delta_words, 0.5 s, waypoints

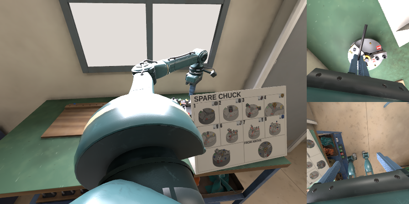R 451 156 -81, 0 100 0, 18 0 -98, 110. L 220 351 611, 1 100 1, -62 1 -79, 5. Base. Head 80 34. Camera 489, 0 56 83, 100 0 0

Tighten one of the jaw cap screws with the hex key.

L left 5 up 2 near 2 tipnear 1 ccw 33 close 5 B500500500 E500500
